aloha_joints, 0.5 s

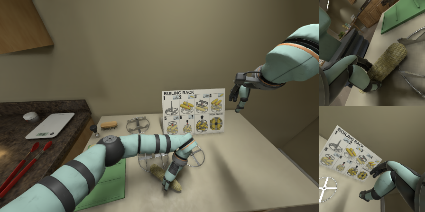R joints 144 97 -114 130 -122 96 -133, 399 -301 1232, 0 0 -100, 94 -34 0, 52, tips 13 7 104, 18 72 105, 3 71 105. L joints 79 -1 -83 67 -127 131 -1, 302 -72 884, 0 0 -100, 77 -63 0, 33, tips 13 -17 104, 18 -62 105, 3 -62 105. Torso joints 302. Base. Camera 118 -10 1446, 80 -7 -60, -8 -100 0
[1.372, -0.025, -1.453, 1.171, -2.223, 2.280, -0.021, 0.41, 0.013, -0.017, 0.104, 0.018, -0.062, 0.105, 0.003, -0.062, 0.105, 2.522, 1.693, -1.998, 2.262, -2.126, 1.684, -2.320, 0.65, 0.013, 0.007, 0.104, 0.018, 0.072, 0.105, 0.003, 0.071, 0.105, 0.302, 0.000, 0.000, 0.000]

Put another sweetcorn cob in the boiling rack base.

[1.449, 0.014, -1.416, 1.251, -2.179, 2.335, -0.005, 0.22, 0.018, -0.058, 0.085, 0.017, -0.034, 0.095, 0.003, -0.047, 0.100, 2.522, 1.694, -1.998, 2.263, -2.126, 1.684, -2.319, 0.65, 0.013, 0.006, 0.105, 0.018, 0.071, 0.105, 0.003, 0.072, 0.105, 0.302, 0.000, 0.000, 0.000]
